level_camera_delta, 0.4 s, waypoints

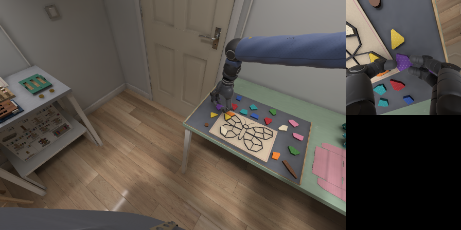R 274 674 664, -1 100 1, -41 -1 91, 25, tips 0 -26 158, 15 23 160, -15 22 160. Camera 716, 0 75 66, 100 0 0

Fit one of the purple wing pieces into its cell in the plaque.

R532493464500424499485t500504499i500498499m500498499
